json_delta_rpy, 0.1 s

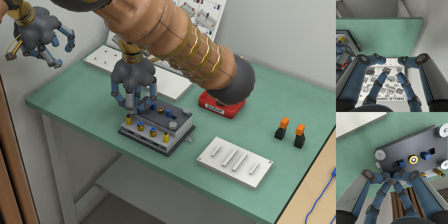R 475 72 78, 0 0 -100, -84 -54 0, 19, tips 0 -20 178, 19 0 178, 0 19 178, -19 0 178. L 380 304 221, 46 7 -88, -72 61 -33, 50, tips 0 35 179, 35 0 179, 0 -35 179, -34 0 179. Base. Camera -348 -800 1102, 56 50 -66, 67 -74 0

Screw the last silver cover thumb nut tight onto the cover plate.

{"right": {"rotation": {"roll": 0.0, "pitch": 0.0, "yaw": -5.0}, "grip": 0.02}}
